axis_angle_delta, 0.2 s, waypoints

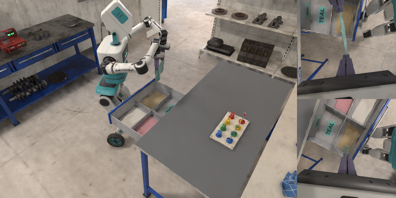R 423 -29 1014, 0 0 -100, -98 20 0, 2. L 460 143 1013, 0 0 -100, -98 21 0, 2. Base. Camera 592 -1551 2052, -12 73 -67, 99 14 -2

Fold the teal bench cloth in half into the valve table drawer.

right position: 0.0 0.0 0.0; rotation: -0.41 -0.26 -0.88 0.2; gripper: 0.1
left position: 0.0 0.0 0.0; rotation: -0.52 -0.83 -0.21 0.1; gripper: 0.1
base: 1.0 -0.1 -6.0
